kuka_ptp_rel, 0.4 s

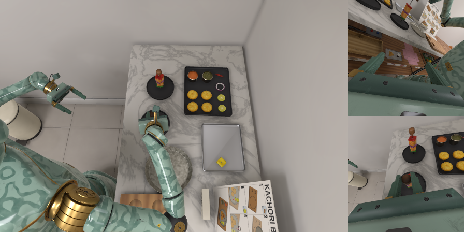R joints 27 61 -14 131 84 -74 -148, 489 -248 185, 64 44 -64, 57 -82 0, 25. L joints 29 51 -37 101 -78 72 -78, 415 149 68, -3 -94 -33, -92 -10 39, 110. Torso joints 315. Base. Camera 183 -487 1039, 36 16 -92, 43 -90 1

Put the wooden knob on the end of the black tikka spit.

R: PTP_REL {A1 2.64, A2 -2.06, A3 -2.26, A4 -1.58, A5 -0.65, A6 -1.30, A7 0.15}
R: GRIP(21.2)
